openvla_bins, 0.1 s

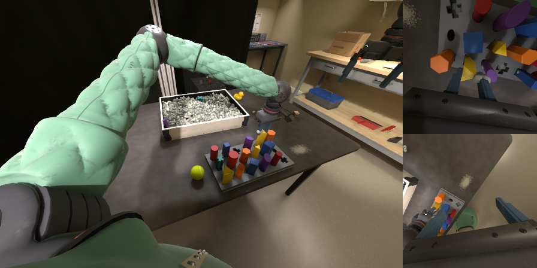R 592 -195 493, 1 74 68, 91 27 -31, 110. L 307 -14 678, 0 74 68, -94 23 -25, 33. Base. Head 24 42. Camera 594, -1 -73 -68

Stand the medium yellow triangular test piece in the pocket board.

128 128 128 128 128 128 255 129 128 129 128 128 128 51 128 128 128 128 128
